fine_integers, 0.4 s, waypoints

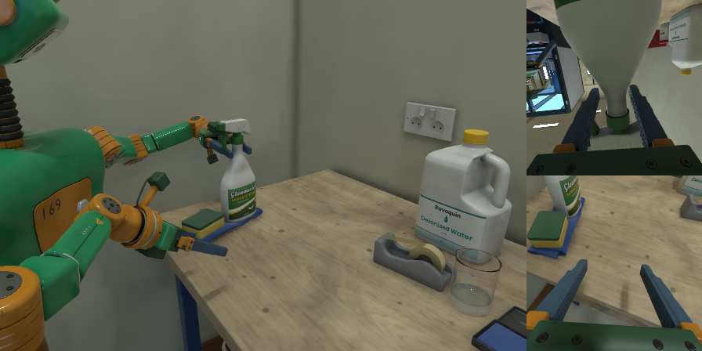R 328 106 95, 38 72 -58, 89 -46 1, 78. L 324 381 198, 74 -67 -12, 67 74 0, 44. Camera 572 -469 462, -20 92 -35, 98 21 -2
32842,10558,9542,-20784,-12654,-10828,7831,32436,38121,19764,6184,16018,-5465,4383

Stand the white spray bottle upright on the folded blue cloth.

32834,10542,9554,-20782,-12650,-10829,7831,29828,40488,19799,5942,16085,-5273,4383
